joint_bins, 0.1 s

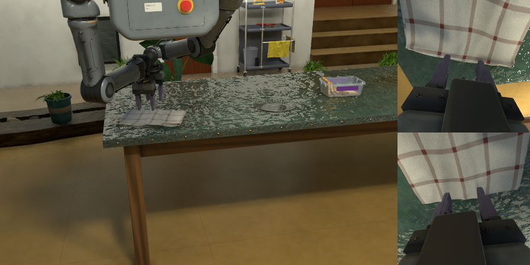R joints 38 -8 -21 43 -52 -79 -85, 544 -18 83, -4 1 -100, 38 92 0, 52. L joints 2 0 -32 94 9 -89 0, 416 36 84, 11 -5 -99, -39 -92 0, 52. Torso joints 539. Base. Camera -1303 193 679, 90 -21 -39, -23 -97 -3

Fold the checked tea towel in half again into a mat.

130 128 124 123 132 133 125 140 128 128 129 125 128 131 128 142 128 128 128 128
